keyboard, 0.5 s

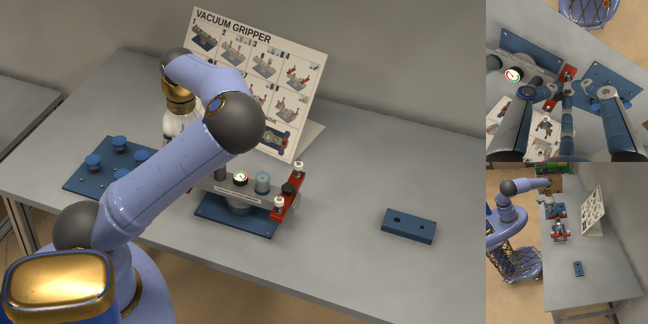R -120 964 1039, 0 100 0, -91 0 41, 16, tips 0 -15 146, 15 8 146, -14 8 146. Base. Camera 1145, 1 68 73, 100 -1 0

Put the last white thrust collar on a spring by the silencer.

> a2 f6 s1 x15
